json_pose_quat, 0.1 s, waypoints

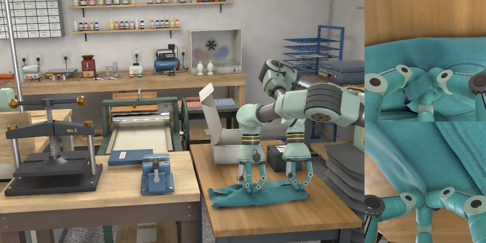R 375 27 29, 3 36 -93, -85 -48 -21, 1, tips 0 -9 143, 8 4 142, -7 3 142. L 543 47 41, 3 25 -97, 88 45 15, 3, tips 0 12 144, 8 -3 143, -7 -4 142. Base. Camera 852 1243 622, -7 -96 -27, -100 8 -3
{"right": {"position": [0.375, 0.027, 0.029], "rotation": [0.168, -0.858, 0.479, 0.077], "gripper": 0.001, "thumb": [0.000, -0.009, 0.143], "index": [0.008, 0.004, 0.142], "middle": [-0.007, 0.003, 0.142]}, "left": {"position": [0.543, 0.047, 0.041], "rotation": [0.052, -0.513, -0.849, -0.117], "gripper": 0.003, "thumb": [0.000, 0.012, 0.144], "index": [0.008, -0.003, 0.143], "middle": [-0.007, -0.004, 0.142]}, "base": [0.000, 0.000, 0.000]}

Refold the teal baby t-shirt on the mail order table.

{"right": {"position": [0.375, 0.023, 0.026], "rotation": [0.175, -0.857, 0.478, 0.078], "gripper": 0.011, "thumb": [0.000, 0.009, 0.132], "index": [-0.013, -0.008, 0.126], "middle": [0.015, -0.008, 0.125]}, "left": {"position": [0.543, 0.043, 0.038], "rotation": [0.053, -0.513, -0.848, -0.121], "gripper": 0.011, "thumb": [0.000, -0.006, 0.133], "index": [-0.016, 0.009, 0.125], "middle": [0.015, 0.008, 0.126]}}
